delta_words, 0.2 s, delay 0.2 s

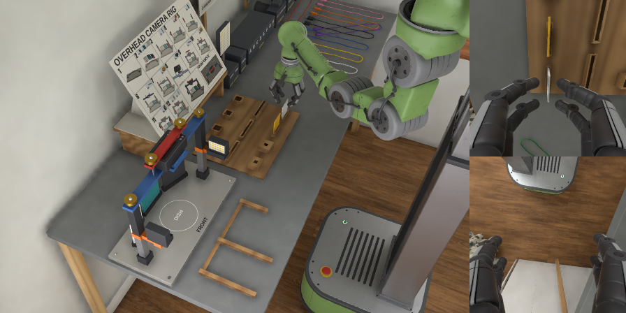R 625 1064 1326, 0 100 0, -96 0 26, 126, tips 18 -74 147, 18 74 147, -18 74 147, -18 -74 147. L 180 1045 1235, 0 100 0, -91 0 42, 23, tips 18 20 147, 18 -20 147, -18 -20 147, -18 20 147. Base. Camera 1133, 0 73 68, 100 0 0

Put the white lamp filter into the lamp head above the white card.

R right 0 tipaway 0m500500500r500500500 L down 23 tipaway 0 close 16t500492500i500509500m500509500r500492500 B500500500
